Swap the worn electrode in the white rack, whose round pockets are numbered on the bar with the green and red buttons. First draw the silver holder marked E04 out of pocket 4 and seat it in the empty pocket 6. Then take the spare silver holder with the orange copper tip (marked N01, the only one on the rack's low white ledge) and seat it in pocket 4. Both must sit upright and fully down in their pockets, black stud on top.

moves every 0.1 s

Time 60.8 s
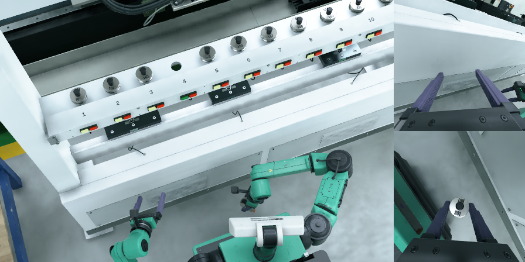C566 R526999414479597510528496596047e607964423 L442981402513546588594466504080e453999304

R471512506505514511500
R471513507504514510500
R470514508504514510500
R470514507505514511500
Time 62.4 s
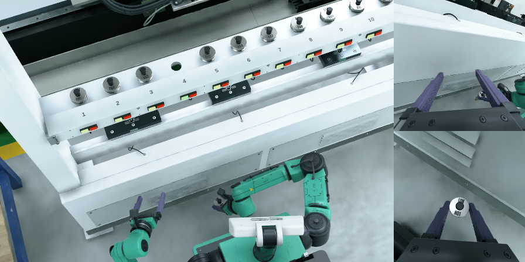C566 R501999419459585534564500577047e587978426 L442981402513546588594466504080e453999304

R500497500
R500495500e500496500 L500496500e500497499
R501491500e500492500 L500493500e500493499
R501488500e500489500 L501490499e501490500
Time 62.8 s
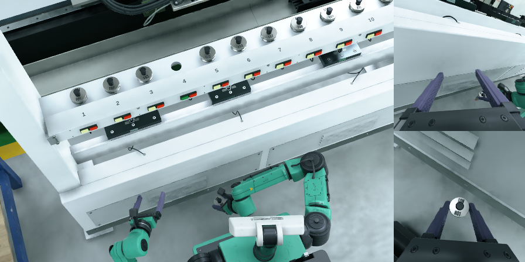C566 R502999419459585534564500577047e587976427 L442979402514546588594466504080e453999304

R500486499e500487500 L501486499e501488500
R500483499e500484500 L501483500e500484500
R501479500e500481500 L500481500e500481500
R501476500e501479500 L500478499e499479500
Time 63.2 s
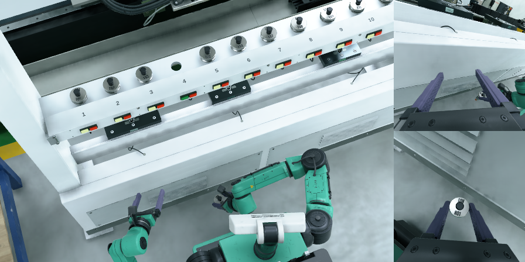C566 R502999419459585534564500577047e587969427 L442971402513546588594466504080e453997304

R500474500e501478500 L501475499e497478501
R500473500e500478501 L501474500e496478502
R500475500e500479500 L500476500e497479501
R500478499e500480500 L500479499e500480500
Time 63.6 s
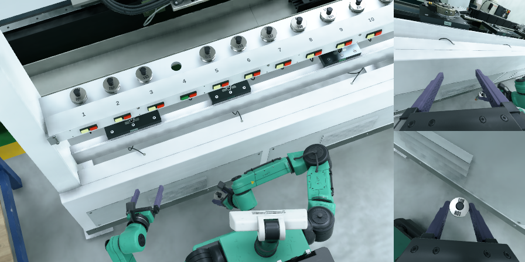C566 R501999419459585534564500577047e588959427 L442962402514546588594466504080e451987305

R500479499e500480500 L501480499e501481499
R501479499e500481500 L501480500e500481500
R501480500e500481500 L501481500e500481500
R500479500e500481500 L501480500e500481500
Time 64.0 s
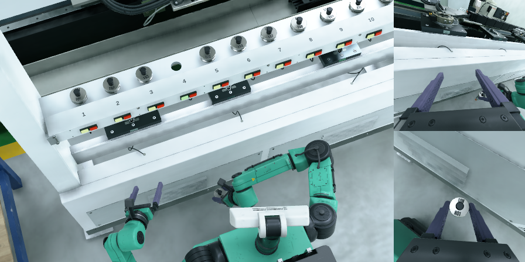C566 R502999419459585534564500577047e588951427 L442952402513546588594466504080e451978304

R500479500e500481500 L500480499e501481500
R500478499e500480500 L500479499e500480500
R501478499e500480500 L501479499e500480500
R501479500e500480500 L501480500e500481500
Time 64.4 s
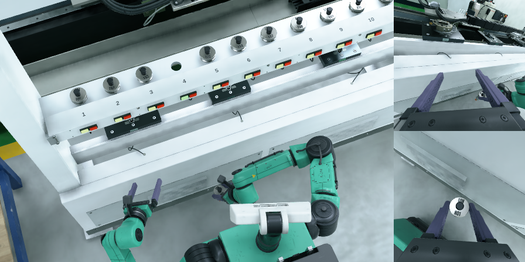C566 R502999419459585534564500577047e588942427 L442943402513546588594466504080e452969304

R501480500e500481500 L501480500e500481500
R500479500e500481500 L501480500e500481500
R500478500e500481500 L501480499e501481500
R500477500e500480500 L500478499e500480500
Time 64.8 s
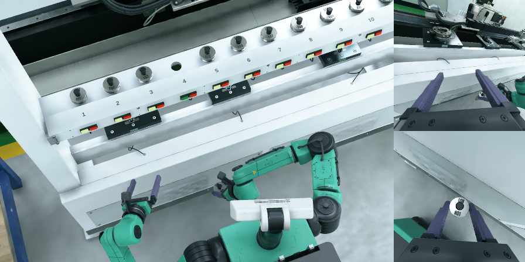C566 R501999419459585534564500577047e588933427 L442935402513546588594466504080e452961304

R501478499e500479500 L500478499e500479500
R501478499e500479500 L501479500e501480500
R501477499e500479500 L501479500e500479500
R501477500e500479500 L501478499e500479500
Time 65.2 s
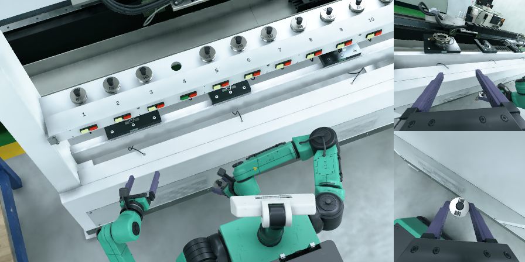C566 R502999419459585534564500577047e588924427 L442927403513546588594466504080e452952305

R500477500e500479500 L501478499e499479500
R500478500e500480500 L501478499e499480500
R501478500e500480500 L501480499e500481500
R501479499e500480500 L501480500e501481500
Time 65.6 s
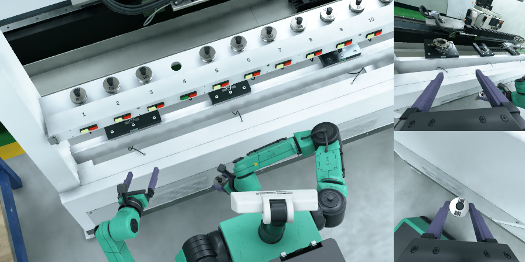C566 R502990419459585534564500577047e588915427 L442917402513546588594466504080e452943304

R501478499e500480500 L501479500e500479500
R500477500e500479500 L500478499e499479500
R500478500e500480500 L501480499e500480500
R501479499e500480500 L501480500e500481500
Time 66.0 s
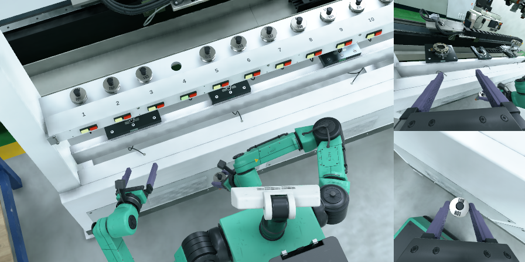C566 R501982419459585534564500577047e588906427 L442909402513546588594466504080e452934304

R501479499e500480500 L501479500e500480500
R501477500e500479500 L501478499e500479500
R500478500e500479500 L501479499e501480500
R501477499e500479500 L501478499e500479500
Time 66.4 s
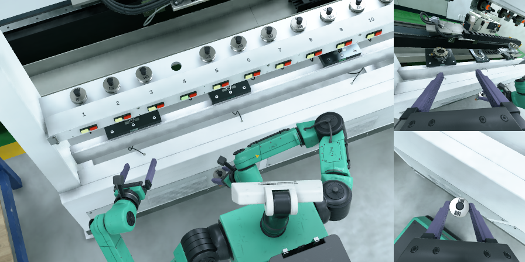C566 R501972419459585534564500577047e588897427 L442899402513546588594466504080e452925304

R501477499e500479500 L501478499e500479500
R501476500e500479500 L501478499e499479500
R500478499e500480500 L501479499e499480500
R501479499e500481500 L501480499e500481500
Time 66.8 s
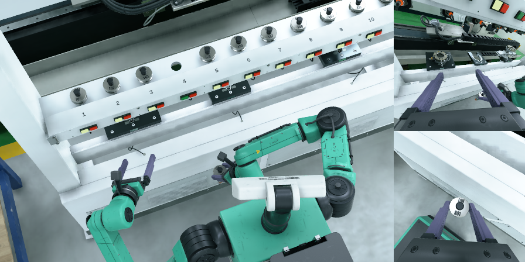C566 R501964419459585534564500577047e588888427 L442890402513546588594466504080e452915304

R501480499e500481500 L501480500e501481500
R501481500e500481500 L501482500e503481499
R501484500e499482500 L501485499e505483498
R501487499e499487500 L501489499e503488499
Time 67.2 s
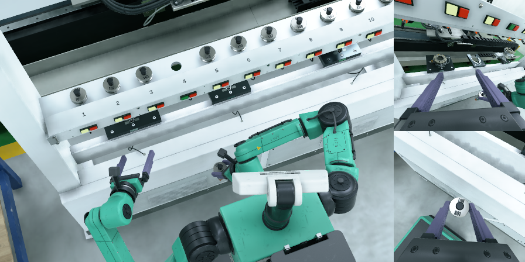C566 R501956419459585534564500577047e587879427 L442883402513546588594466504080e453907304

R501490499e499493500 L501492499e500493500
Re500496500 L501494499e499496501
hold
R501497500
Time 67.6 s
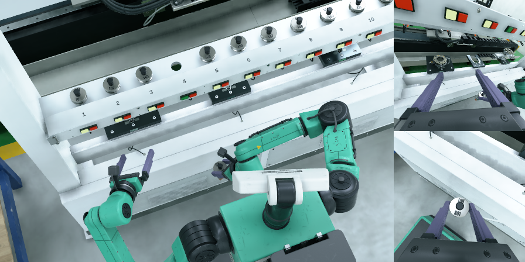C566 R501955419459585534564500577047e587877426 L442881402513546588594466504080e453905304

hold
hold
hold
R501496499
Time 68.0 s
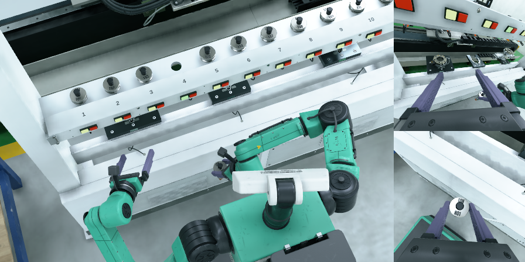C566 R501954419459585534564500577047e587877427 L442881402513546588594466504080e453905304

R501494499e500496500 L501495500e499496500
R500490499e500492500 L501491500e499491500
R500486499e500487500 L501487499e500487500
R501482500e500483500 L501483499e500484500
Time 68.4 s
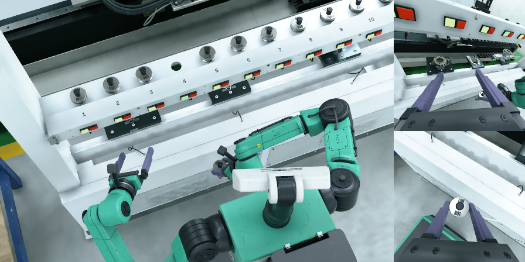C566 R501950419459585534564500577047e587874427 L442877403514546588594466504080e453902304

R501478500e500480500 L501479499e499480500
R501474499e501478500 L501475499e497478501
R501472499e501477500 L501474499e496477502
R501474499e501478500 L501475499e497478501
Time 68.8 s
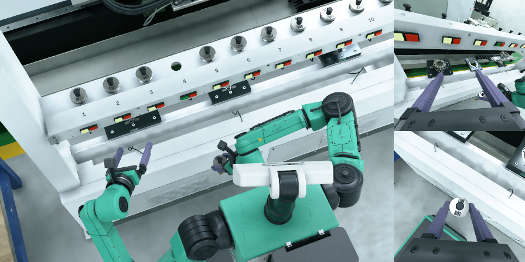C566 R501939419459585534564500577047e588865427 L442866402514546588594466504080e452892304

R501477499e500479500 L501478499e499479500
R501479499e500480500 L501479499e500480500
R501478499e500480500 L501479499e500480500
R501477499e500479500 L501478499e499480500
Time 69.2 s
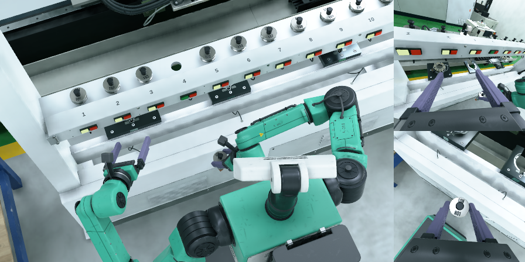C566 R501930419459585534564500577047e588855427 L442857402513546588594466504080e452883304

R501478500e500480500 L501479499e500480500
R501478500e500480500 L501479499e500480500
R501478499e500480500 L502480500e500480500
R501479499e500480500 L502480499e501481500
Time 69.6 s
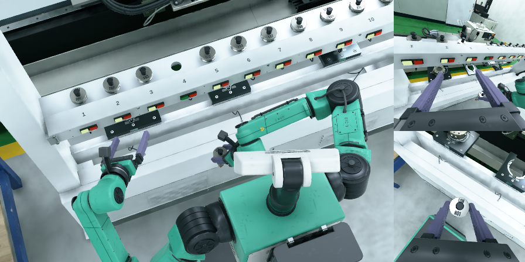C566 R501921419459585534564500577047e588846427 L442848403514546588594466504080e452874304

R501478499e500480500 L501479499e500480500
R501478499e500480500 L501479499e500480500
R501477499e500479500 L501478499e499479500
R501478499e500480500 L501479499e500480500
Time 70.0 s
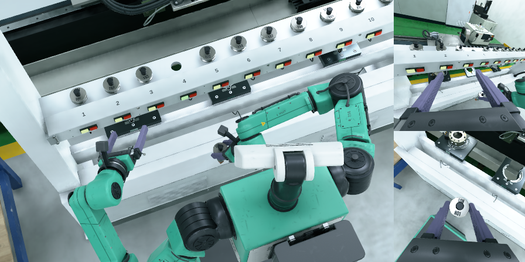C566 R501912419459585534564500577047e588837427 L442839402513546588594466504080e452865304

R501478499e500480500 L501479499e500480500
R501477500e500479500 L502478499e499480500
R501478500e500480500 L502479499e500480500
R501479499e500480500 L501480499e501480500
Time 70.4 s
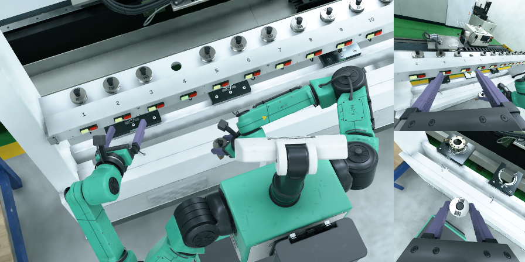C566 R501903419459585534564500577047e588829427 L442830402513546588594466504080e452856304

R501478499e499479500 L501479499e500479500
R501477499e500479500 L501478499e499479500
R501478499e500480500 L501479499e499480500
R501479499e500481500 L502480499e500481500
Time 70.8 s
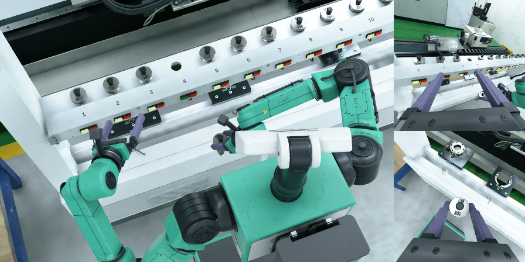C566 R501894419459585534564500577047e588819427 L442821402513546588594466504080e452847304

R501478499e500480500 L502479499e500481501
R501478499e500479500 L501479499e500480501
R501480499e500480500 L501481499e502481499
R501484499e499482499 L501485499e505482498
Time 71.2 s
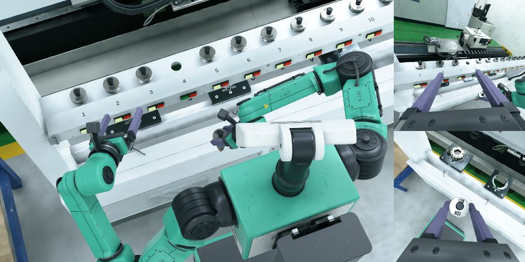C566 R501886419459585534564500577047e587811427 L442813403513546588594466504080e452838304

R502488499e499488500 L502490499e503488499
Re500494500 L502494499e500494500
R501496500
hold
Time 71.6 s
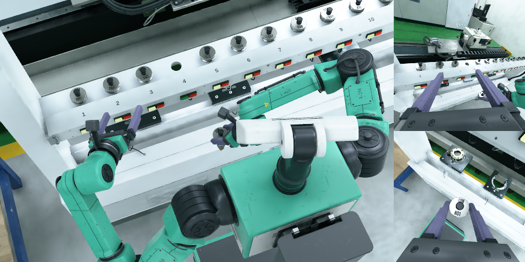C566 R501885419459585534564500577047e587807427 L442811403513546588594466504080e453835304

hold
hold
R501492500
R499485501
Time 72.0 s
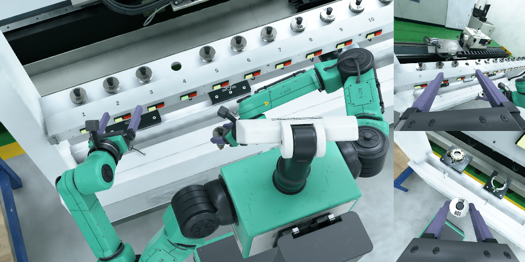C566 R501884419459585534564500577047e587807427 L442811403513546588594466504080e453835304

R496476504501501500500
R494466506
R492456508500502501500
R491450509500503501500
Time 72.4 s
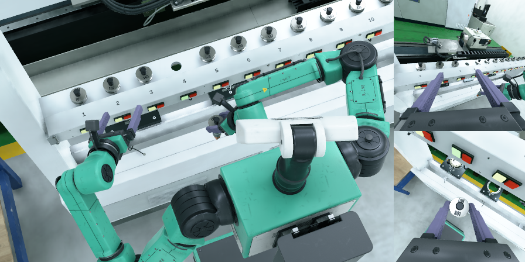C566 R498867423460585535566500575047e587801428 L442811403513546588594466504080e453835304

R491447510501502501500e496476503
R490447511501502501500e494476502
R490447511501502501500e492477502
R490447510501502501500e492477500
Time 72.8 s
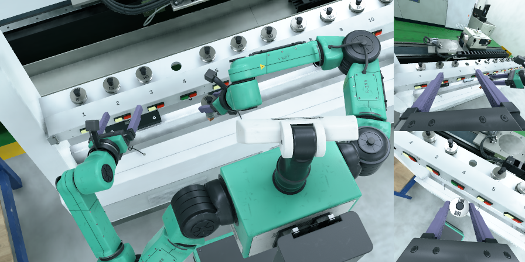C566 R493844427461585536568500573047e584791429 L442811403513546588594466504080e453835304

R490446510501502502500 Le499500500
R489447511501502502500
R486451516
R482458522
